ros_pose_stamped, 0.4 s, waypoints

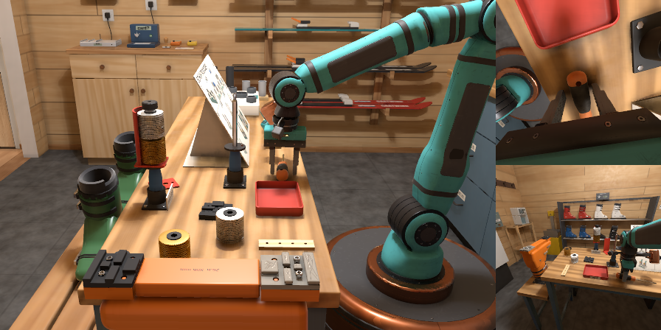R 242 -369 823, 0 0 -100, 29 -96 0, 50. Camera 1338 -55 1292, -87 -33 -37, -36 93 1
pose: {position: {x: 0.2421, y: -0.3686, z: 0.8228}, orientation: {x: 0.990, y: 0.144, z: -0.002, w: 0.001}}
gripper: {position: 0.0497}

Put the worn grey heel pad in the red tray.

pose: {position: {x: 0.2421, y: -0.3696, z: 0.8533}, orientation: {x: 0.990, y: 0.144, z: 0.000, w: 0.000}}
